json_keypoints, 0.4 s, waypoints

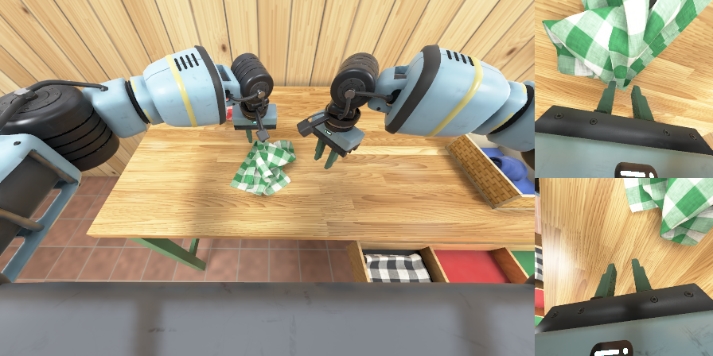R 520 -152 882, 0 0 -100, 82 57 0, 28. L 623 34 865, 24 1 -97, -4 100 0, 28. Base. Head 0 55. Camera 203 0 1249, 57 0 -82, 0 -100 0
{"right": {"points": [519.6, -151.8, 1002.4, 500.0, -165.4, 882.4, 539.4, -137.8, 882.5]}, "left": {"points": [595.0, 32.7, 981.3, 622.4, 57.7, 864.7, 624.1, 9.6, 864.7]}, "base": [0.0, 0.0, 0.000], "head": [0.001, 0.960]}

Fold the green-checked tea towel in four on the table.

{"right": {"points": [519.2, -151.1, 1002.5, 499.5, -164.7, 882.5, 538.9, -137.1, 882.5]}, "left": {"points": [571.6, 61.1, 1010.2, 575.9, 83.6, 889.9, 598.7, 41.3, 892.5]}}
